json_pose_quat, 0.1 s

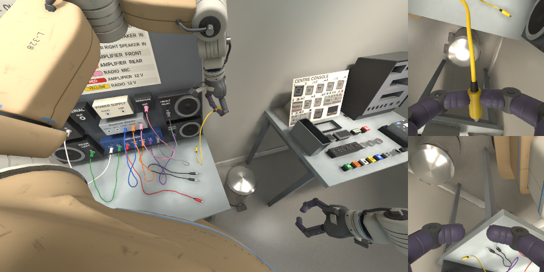R 315 -218 170, 12 42 -90, -96 27 0, 20, tips 0 -19 130, 0 18 131. L 477 167 362, 12 -8 -99, 54 84 0, 6, tips 0 10 128, 0 -12 128. Base. Head 26 50. Camera 87 32 713, 57 28 -77, 43 -90 0
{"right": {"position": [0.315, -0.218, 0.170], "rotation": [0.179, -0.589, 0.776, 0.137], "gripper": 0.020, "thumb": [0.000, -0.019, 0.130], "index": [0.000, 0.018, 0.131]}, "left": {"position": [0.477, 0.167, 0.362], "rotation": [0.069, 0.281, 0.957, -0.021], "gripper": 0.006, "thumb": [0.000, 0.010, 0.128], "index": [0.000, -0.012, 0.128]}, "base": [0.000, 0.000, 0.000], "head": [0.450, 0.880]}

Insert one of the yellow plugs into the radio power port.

{"left": {"position": [0.474, 0.170, 0.422], "rotation": [0.066, 0.281, 0.957, -0.022], "gripper": 0.000, "thumb": [0.000, -0.002, 0.120], "index": [0.000, 0.008, 0.116]}}
